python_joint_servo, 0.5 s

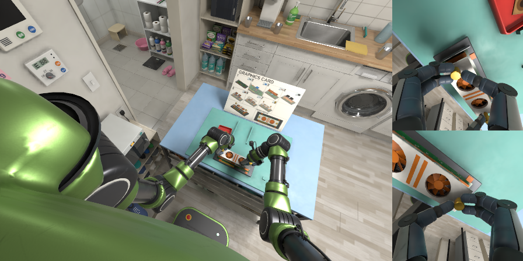R joints -9 16 72 35 -107 64, 516 -88 77, 1 0 -100, 64 -76 1, 11, tips 0 -14 129, 12 14 131, -12 13 130. L joints -15 3 90 16 -56 155, 521 76 77, -1 0 -100, 81 -58 -1, 11, tips 0 14 129, 12 -14 131, -12 -14 130. Torso joints 817. Base. Camera 95 32 948, 47 24 -85, 46 -89 0
right.servo_j([-0.163, 0.286, 1.256, 0.616, -1.873, 1.118])
right.gripper.move(0.011)
right.move_thumb(0.000, -0.014, 0.129)
right.move_index(0.012, 0.014, 0.131)
right.move_middle(-0.012, 0.013, 0.130)
left.servo_j([-0.266, 0.045, 1.567, 0.273, -0.973, 2.707])
left.gripper.move(0.011)
left.move_thumb(0.000, 0.014, 0.129)
left.move_index(0.012, -0.014, 0.131)
left.move_middle(-0.012, -0.014, 0.130)
torso.move(0.817)
base.move(0.000, 0.000, 0.000)

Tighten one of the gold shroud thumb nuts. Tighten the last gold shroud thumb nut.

right.servo_j([-0.147, 0.148, 1.438, 0.681, -1.445, 1.747])
right.gripper.move(0.000)
right.move_thumb(0.000, -0.005, 0.124)
right.move_index(0.012, 0.007, 0.127)
right.move_middle(-0.012, 0.006, 0.127)
left.servo_j([-0.183, 0.137, 1.454, 0.656, -1.356, 1.868])
left.gripper.move(0.000)
left.move_thumb(0.000, 0.005, 0.124)
left.move_index(0.012, -0.006, 0.127)
left.move_middle(-0.012, -0.006, 0.127)
